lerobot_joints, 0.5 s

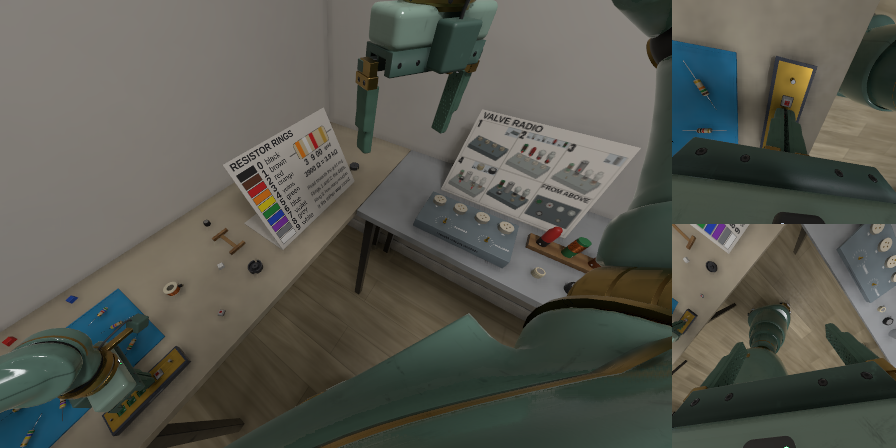R joints 130 54 -88 118 -107 135 -161, 341 -230 462, 0 0 -100, 0 -100 0, 110. L joints 86 65 -123 120 81 -68 23, 331 312 43, 0 0 -100, -87 -49 0, 3. Torso joints 377. Base. Camera 122 -32 610, 58 -26 -77, -41 -91 0
{"right_j1.pos": 129.7, "right_j2.pos": 53.8, "right_j3.pos": -87.6, "right_j4.pos": 118.1, "right_j5.pos": -106.9, "right_j6.pos": 134.7, "right_j7.pos": -160.7, "right_grip.pos": 100, "left_j1.pos": 86.0, "left_j2.pos": 64.5, "left_j3.pos": -122.9, "left_j4.pos": 119.7, "left_j5.pos": 81.1, "left_j6.pos": -67.6, "left_j7.pos": 22.5, "left_grip.pos": 3, "t1.pos": 377.5, "forward.pos": 0.0, "left.pos": 0.0, "turn_left.pos": 0.0}

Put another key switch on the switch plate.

{"right_j1.pos": 129.7, "right_j2.pos": 53.8, "right_j3.pos": -87.7, "right_j4.pos": 118.0, "right_j5.pos": -106.9, "right_j6.pos": 134.7, "right_j7.pos": -160.8, "right_grip.pos": 100, "left_j1.pos": 85.2, "left_j2.pos": 63.8, "left_j3.pos": -122.8, "left_j4.pos": 118.8, "left_j5.pos": 80.6, "left_j6.pos": -66.9, "left_j7.pos": 22.5, "left_grip.pos": 0, "t1.pos": 377.4, "forward.pos": 0.0, "left.pos": 0.0, "turn_left.pos": 0.0}
